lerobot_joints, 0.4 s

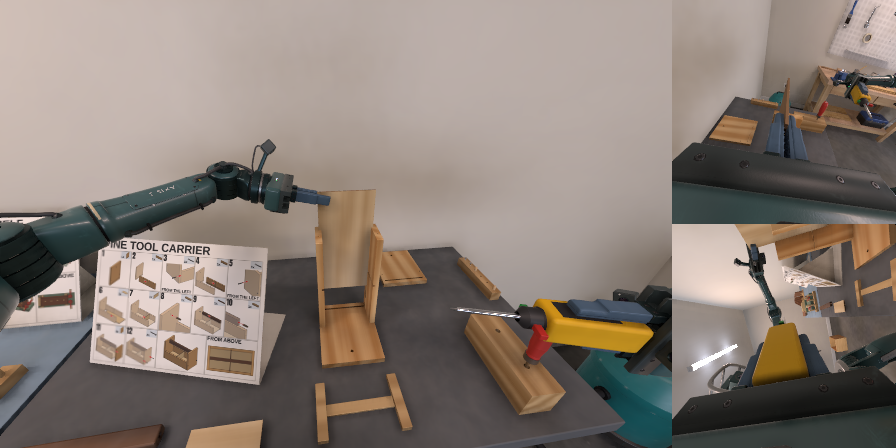R joints 52 86 -65 102 -2 74 -12, 377 -265 301, 1 100 0, 0 0 -100, 42. L joints 91 46 -87 76 -22 48 -72, 599 112 361, 25 -94 -23, -97 -25 0, 3. Torso joints 431. Base. Head 9 29. Camera 120 13 566, 87 13 -48, 15 -99 0
{"right_j1.pos": 52.1, "right_j2.pos": 85.5, "right_j3.pos": -65.1, "right_j4.pos": 102.0, "right_j5.pos": -2.1, "right_j6.pos": 73.5, "right_j7.pos": -12.3, "right_grip.pos": 38, "left_j1.pos": 90.7, "left_j2.pos": 46.4, "left_j3.pos": -86.7, "left_j4.pos": 76.3, "left_j5.pos": -22.2, "left_j6.pos": 48.2, "left_j7.pos": -72.3, "left_grip.pos": 3, "t1.pos": 430.9, "forward.pos": 0.0, "left.pos": 0.0, "turn_left.pos": 0.0, "pan.pos": 8.6, "tilt.pos": 28.7}

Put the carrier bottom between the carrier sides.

{"right_j1.pos": 52.0, "right_j2.pos": 85.6, "right_j3.pos": -65.1, "right_j4.pos": 102.1, "right_j5.pos": -2.0, "right_j6.pos": 73.5, "right_j7.pos": -12.4, "right_grip.pos": 29, "left_j1.pos": 89.3, "left_j2.pos": 46.6, "left_j3.pos": -86.5, "left_j4.pos": 76.7, "left_j5.pos": -22.2, "left_j6.pos": 47.8, "left_j7.pos": -73.3, "left_grip.pos": 0, "t1.pos": 431.0, "forward.pos": -0.1, "left.pos": -0.1, "turn_left.pos": 0.0, "pan.pos": 8.6, "tilt.pos": 28.7}
